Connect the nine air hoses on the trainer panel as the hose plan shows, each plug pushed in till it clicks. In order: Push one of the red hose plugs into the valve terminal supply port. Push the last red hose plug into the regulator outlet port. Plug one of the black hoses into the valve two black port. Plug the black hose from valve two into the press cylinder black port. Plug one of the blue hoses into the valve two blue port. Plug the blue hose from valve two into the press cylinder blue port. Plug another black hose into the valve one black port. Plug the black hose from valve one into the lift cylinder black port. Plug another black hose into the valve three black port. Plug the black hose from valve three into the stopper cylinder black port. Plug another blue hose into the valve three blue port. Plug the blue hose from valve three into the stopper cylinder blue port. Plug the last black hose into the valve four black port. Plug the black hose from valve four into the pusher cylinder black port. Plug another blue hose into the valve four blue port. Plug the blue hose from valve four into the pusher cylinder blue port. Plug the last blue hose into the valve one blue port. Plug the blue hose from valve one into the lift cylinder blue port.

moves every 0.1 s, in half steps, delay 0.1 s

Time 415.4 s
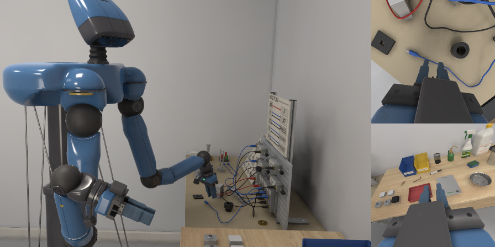C510 R482596464593537494493500400018e422636518 L541678721525595519561500421024e463636663

L494504514506464495500
L495502513505464496500
L495502513505466497500
L495502513507466496500
L495502513507464496500
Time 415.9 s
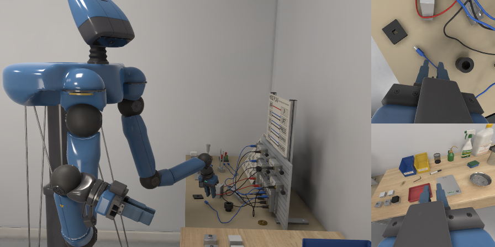C510 R482596464593537494493500400018e422636518 L540679725520592533586500449024e463636661

L494502514507464496500
L494500514507464496500
L493502512505464497500
L493502512506464499500
L493502512506464499500
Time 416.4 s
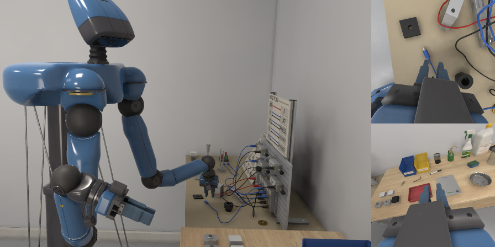C510 R482596464593537494493500400018e422636518 L538680729508589544598500482024e465635661

L493502512508464498500
L493502512509464500500
L492502511507464501500
L492500511507466501500
L492500511507466501500
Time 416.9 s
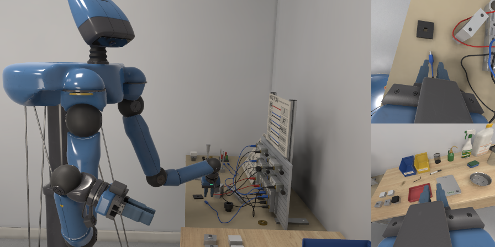C510 R482596464593537494493500400018e422636518 L536681732492586550599500516024e471633663

L494502510505466502500
L493502508505472502500
L495500504504480500500
L496500502
L498498501500498500500
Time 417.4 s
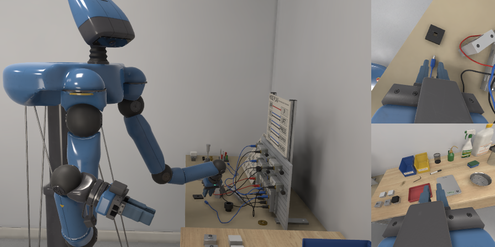C510 R482596464593537494493500400018e422636518 L535681734480584551593499538024e476631666

hold
hold
hold
L501518506
L500536513499502503500
L499538512
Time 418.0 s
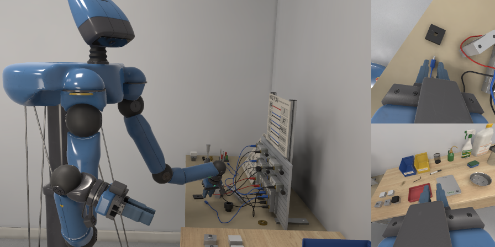C510 R482596464593537494493500400018e422636518 L534684735479584551593500538024e476631666

L501534506500502500500
L501530502
L500524500
L499512498
hold
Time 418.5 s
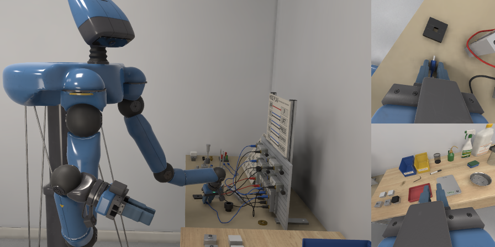C510 R482596464593537494493500400018e422636518 L534692736480584551593500537024e478630667

L500500500
L500500500500500500476
hold
hold
hold
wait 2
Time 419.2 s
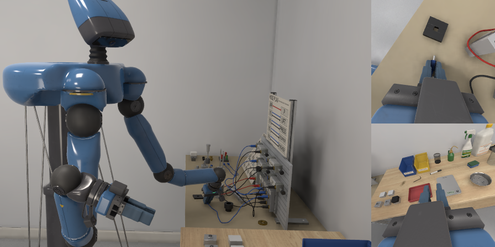C510 R482596464593537494493500400018e422636518 L534692736480584551593500537013e478630667

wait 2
L498476501
L501448502
L503422501500506500500
L506406499501514502500
L511410499501522502500
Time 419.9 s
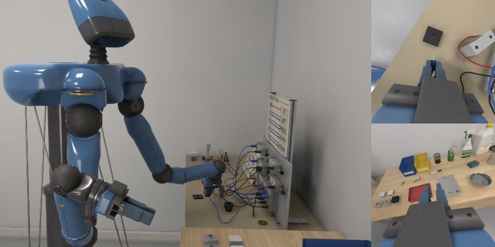C510 R482596464593537494493500400018e422636518 L535679736482584552594500533013e476631666

L515424499503532501500
L517436498503536501500
L519444497503536501500
L520448499503536501500
L518448500503536501500
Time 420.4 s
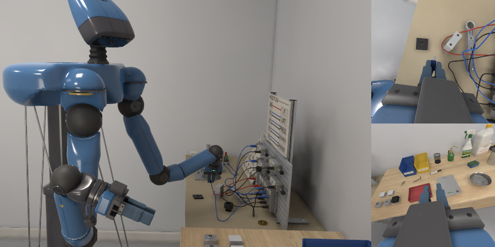C510 R482596464593537494493500400018e422636518 L539660735498582557600501503013e473632665

L517446498502536499500
L518446496502536499500
L520448495504536498500
L524450495504536498500
L528452493502536499500
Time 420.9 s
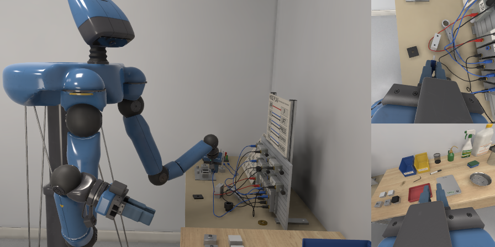C510 R482596464593537494493500400018e422636518 L546644734521581555594500465013e472633665

L530454494500536500500
L534456492500536500500
L539458488502536499500
L539458488502536499500
L539458488500538500500
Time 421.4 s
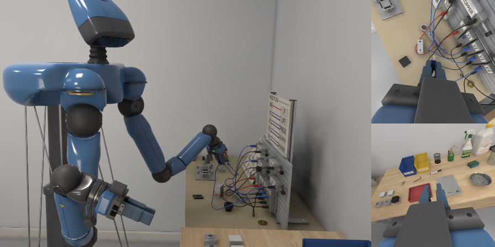C510 R482596464593537494493500400018e422636518 L554633732537580547578501437013e476630668

L539458488499538498500
L537460489499536498500
L536460487501536497500
L538458486502536499500
L538458486500536500500
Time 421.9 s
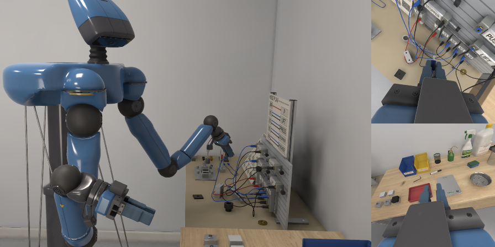C510 R482596464593537494493500400018e422636518 L565622728552579532551501414013e482626674

L538458486499536498500
L536458487499536498500
L536458487500536500500
L542460486500538500500
L551464486500536500500
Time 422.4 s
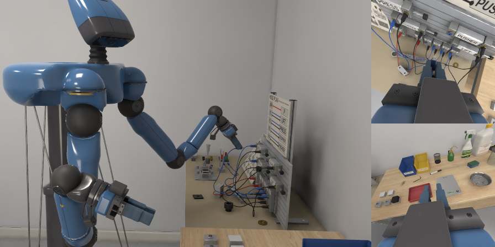C510 R482596464593537494493500400018e422636518 L575610725560579512519501402013e491617682

L573480489500526504500
L587498491498516510500
L578506495500508509500
L556508497501502506500
L529506499
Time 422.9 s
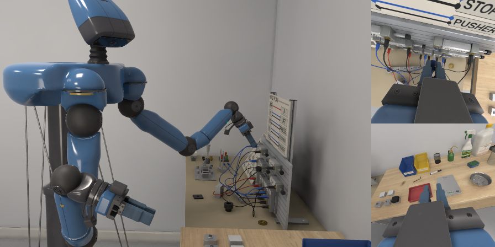C510 R483596464593537494493500400018e422636518 L596608722555583500500500400013e506600687

L504502500501498502500
hold
L498498501500500500500
hold
hold
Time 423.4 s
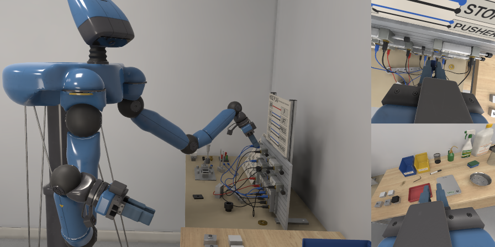C510 R482596464593537494493500400018e422636518 L597608723555584500500500400013e506600686

hold
hold
hold
hold
hold
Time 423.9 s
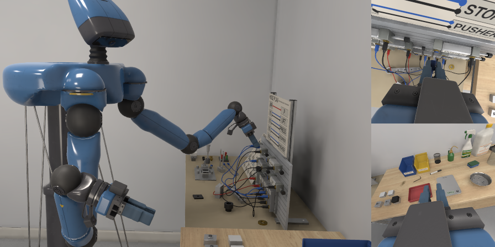C510 R482596464593537494493500400018e422636518 L597608723555584500500500400013e506600686

hold
hold
hold
L503520496
L505540493
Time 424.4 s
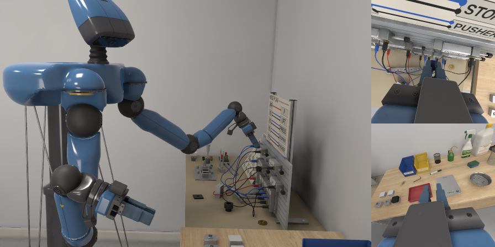C510 R482596464593537494493500400018e422636518 L597610722555584500500500400013e506600686

L507556492
L510562493
L516554492
L522540494
L521520497
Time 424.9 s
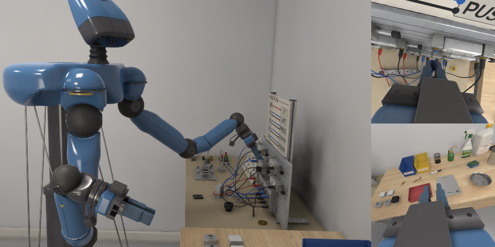C510 R482596464593537494493500400018e422636518 L601623720555584500500500400013e504604683

L517504498
L515498499
L513498500
hold
hold
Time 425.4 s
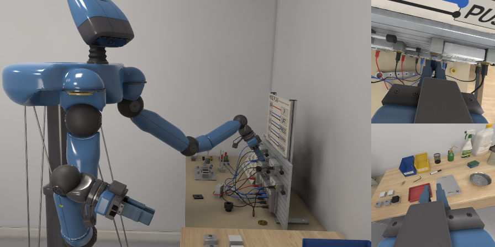C510 R482596464593537494493500400018e422636518 L604625720554584500500500400013e507601683

hold
hold
hold
L512498501
L518498500
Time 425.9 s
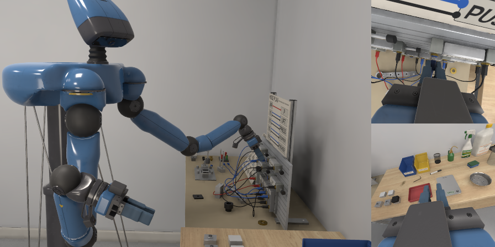C510 R482596464593537494493500400018e422636518 L605625720554584500500500400013e507601683

L518498500
L522498500
L527498500
L530498501
hold
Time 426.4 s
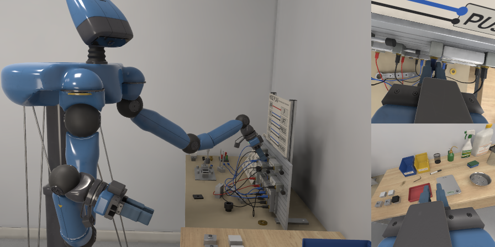C510 R481596464593537494493500400018e422637518 L607625720553585500500500400014e509598683

hold
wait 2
L516498501
L507498501
L501498502
L496500500
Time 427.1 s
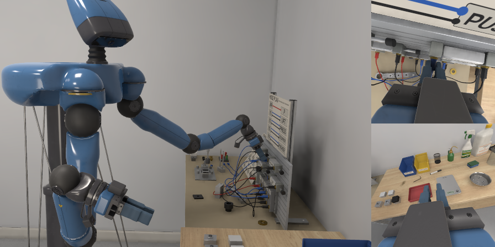C510 R482596464593537494493500400018e422636518 L607625720553585500500500400013e508600683

hold
hold
L497498499
hold
hold
L497498499
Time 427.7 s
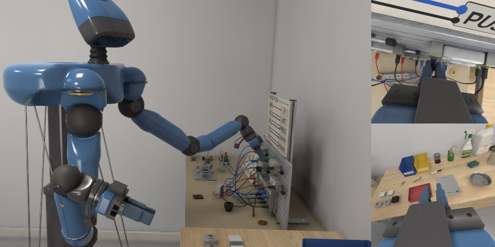C510 R482596464593537494493500400018e422636518 L607625720555584501500501400013e507601683

L500498500500500500510
L500498500500500500505
hold
hold
hold
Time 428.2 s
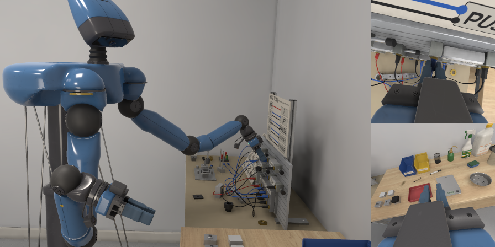C510 R482596464593537494493500400018e422636518 L607625720555584501500501400018e508600683

hold
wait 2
L496482500
L489462501
L474444502
L458432501500500500505
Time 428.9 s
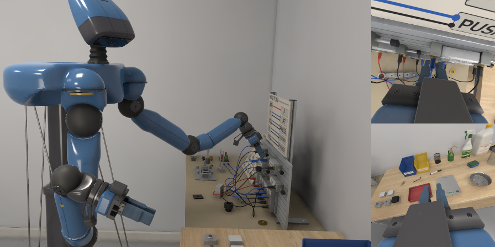C510 R482596464593537494493500400018e422636518 L605620720555584501500501400018e508600683

L445426505500498500500
L436434511499494498500
L433476531497484499500
L433522550498472501500
L433544559499466503500
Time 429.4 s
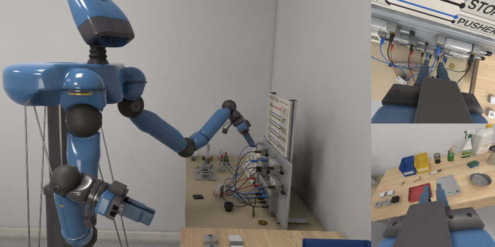C510 R482596464593537494493500400018e422636518 L588606725556583505510500400023e503604686

L434546561501466502500
L434544561500466500500
L433544559500466500500
L432544558500466500500
L433546559501466502500
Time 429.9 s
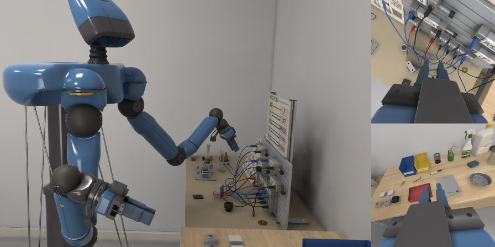C510 R482596464593537494493500400018e422636518 L570619742551583523541500409023e491615686

L432546560501464502500
L433544559500466500500
L434544557500466500500
L435542554500468500500
L448532543500474500500
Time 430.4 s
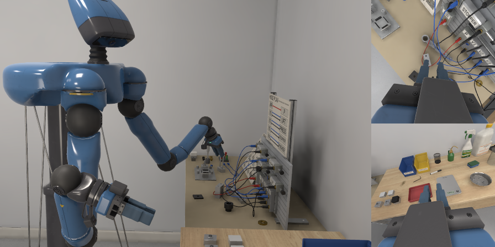C510 R482596464593537494493500400018e422636518 L550633759539583539570500429023e478623686

L464522531501482502500
L483512515501490502500
hold
L500500500
hold
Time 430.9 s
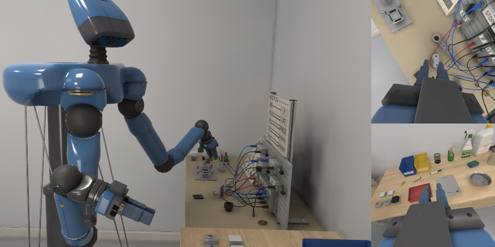C510 R482596464593537494493500400018e422636518 L545636763535584542576500436023e477624686

hold
B500502500
B500506500
B500511500
B500516500
B500521500
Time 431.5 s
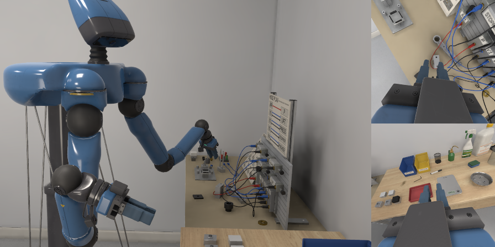C510 R483596467593537494493500400018e423636522 L545635766535583543576501435023e478623690

B501525500
B501529500
B501533500
B500537500
B500540500
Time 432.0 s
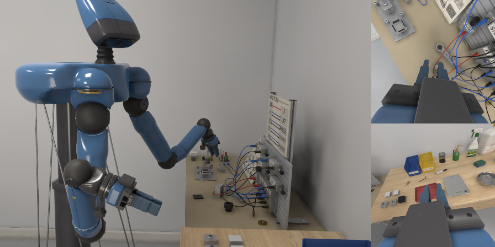C510 R487596483593537494493500400018e427636539 L549636782535583542576501435023e481623706

B501544500
B501547500
B501550500
B501552500
B501554500
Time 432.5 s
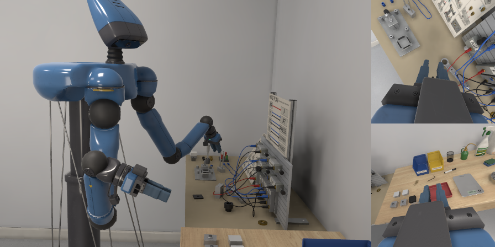C510 R492596505593537494493500400018e432636559 L554636804535584542576501435023e486623727

B501555500
B501557500
B501559500
B501559500
B501559500
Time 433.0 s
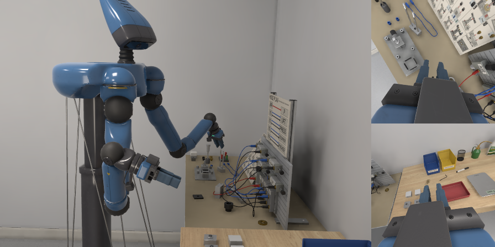C510 R499596536593537494493500400018e439636589 L561636835535583542576501435023e493623757

B501560500
B501560500
B501558500
B501557500
B501556500
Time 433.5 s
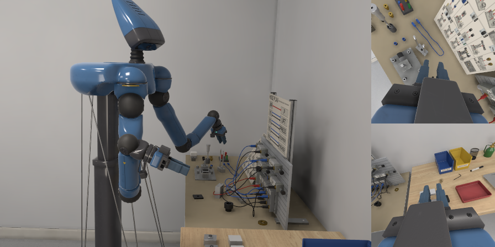C510 R507596571593537494493500400018e448636628 L569636870535584542576500435023e502623796

B501554500
B501552500
B500549500
B500546500
B501544500
